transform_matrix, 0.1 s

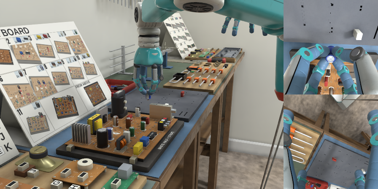R 286 49 210, 0 0 -100, 0 100 0, 126, tips 0 -73 123, 72 0 123, 0 72 123, -72 0 123. L 407 416 58, 0 0 -100, -41 -91 0, 10, tips 0 12 123, 12 0 123, 0 -12 124, -12 0 123. Base. Camera -154 1114 296, 62 -74 -27, -77 -64 0
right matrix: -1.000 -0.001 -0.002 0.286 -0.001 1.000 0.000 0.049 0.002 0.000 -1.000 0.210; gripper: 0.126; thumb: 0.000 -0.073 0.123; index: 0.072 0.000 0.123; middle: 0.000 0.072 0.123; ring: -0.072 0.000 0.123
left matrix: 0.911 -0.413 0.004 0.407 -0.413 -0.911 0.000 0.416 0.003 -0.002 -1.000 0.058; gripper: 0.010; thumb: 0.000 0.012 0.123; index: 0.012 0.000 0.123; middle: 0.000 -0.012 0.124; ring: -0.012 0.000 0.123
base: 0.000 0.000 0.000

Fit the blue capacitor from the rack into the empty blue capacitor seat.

right matrix: -1.000 -0.001 -0.001 0.286 -0.001 1.000 0.001 0.049 0.001 0.001 -1.000 0.210
left matrix: 0.910 -0.415 0.002 0.392 -0.415 -0.910 0.001 0.465 0.002 -0.002 -1.000 0.066; gripper: 0.000; thumb: 0.000 0.001 0.118; index: -0.004 0.000 0.114; middle: 0.000 0.003 0.116; ring: 0.001 0.000 0.116
